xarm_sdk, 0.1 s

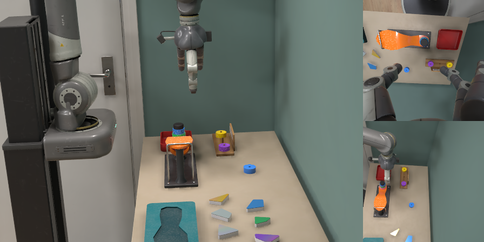R 428 -7 270, 1 0 -100, 0 100 0, 95, tips 0 -66 176, 30 125 157, 0 52 178, -30 125 157. Camera 374 -1842 755, 1 95 -32, 100 -2 -4
arm.set_servo_cartesian([428.0, -7.1, 269.8, -180.0, 0.3, -180.0])
arm.set_gripper_position(533)
arm.move_thumb(0.0, -66.4, 176.2)
arm.move_index(30.3, 124.7, 156.9)
arm.move_middle(0.0, 52.4, 178.0)
arm.move_ring(-30.3, 124.7, 156.9)

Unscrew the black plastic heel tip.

arm.set_servo_cartesian([409.7, -7.9, 256.7, -180.0, 0.0, -180.0])
arm.set_gripper_position(455)
arm.move_thumb(0.0, -57.4, 176.2)
arm.move_index(30.3, 125.0, 156.5)
arm.move_middle(0.0, 47.4, 178.0)
arm.move_ring(-30.3, 125.0, 156.5)
